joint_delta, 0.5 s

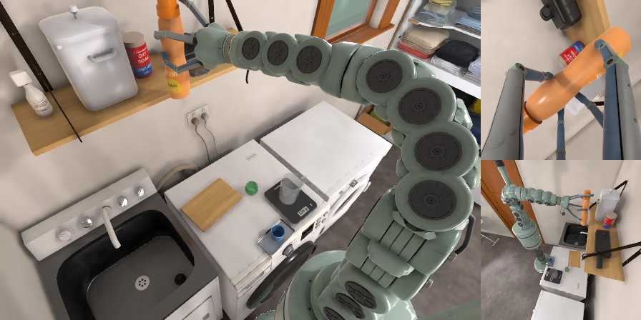R joints -6 2 18 24 -4 2 -123, 702 -14 1709, 95 20 -25, -20 98 0, 61, tips 0 -37 191, 103 -33 189, 21 29 191, -22 31 191, -102 -33 189. Torso joints 485. Camera 76 288 2060, 48 -42 -77, -64 -77 3

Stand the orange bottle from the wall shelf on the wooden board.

R584507547568484418407485t500536487i501499499m484473491r516476492l500500500
